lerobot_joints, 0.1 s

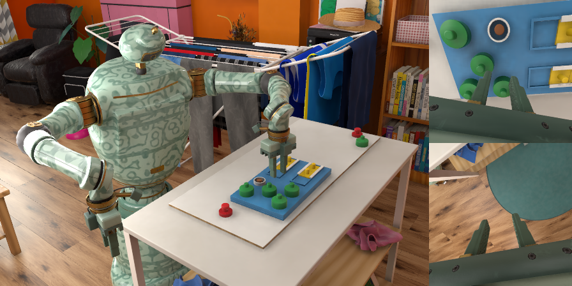R joints 119 43 -108 65 -110 104 -102, 643 -360 106, 0 0 -100, 100 -1 0, 41. L joints 111 36 -94 79 130 -109 78, 618 223 101, 0 0 -100, 0 100 0, 32. Torso joints 187. Base. Camera 1520 -585 786, -76 48 -43, 56 83 -6
{"right_j1.pos": 118.5, "right_j2.pos": 42.7, "right_j3.pos": -107.8, "right_j4.pos": 64.8, "right_j5.pos": -110.1, "right_j6.pos": 103.5, "right_j7.pos": -101.9, "right_grip.pos": 37, "left_j1.pos": 111.3, "left_j2.pos": 35.5, "left_j3.pos": -94.1, "left_j4.pos": 79.0, "left_j5.pos": 129.8, "left_j6.pos": -109.4, "left_j7.pos": 78.5, "left_grip.pos": 29, "t1.pos": 186.9, "forward.pos": 0.0, "left.pos": 0.0, "turn_left.pos": 0.0}

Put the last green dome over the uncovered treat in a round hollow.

{"right_j1.pos": 118.5, "right_j2.pos": 42.7, "right_j3.pos": -107.8, "right_j4.pos": 64.8, "right_j5.pos": -110.1, "right_j6.pos": 103.5, "right_j7.pos": -101.9, "right_grip.pos": 37, "left_j1.pos": 111.5, "left_j2.pos": 41.6, "left_j3.pos": -93.4, "left_j4.pos": 79.5, "left_j5.pos": 130.3, "left_j6.pos": -111.2, "left_j7.pos": 74.0, "left_grip.pos": 29, "t1.pos": 186.9, "forward.pos": 0.0, "left.pos": -0.1, "turn_left.pos": 0.0}
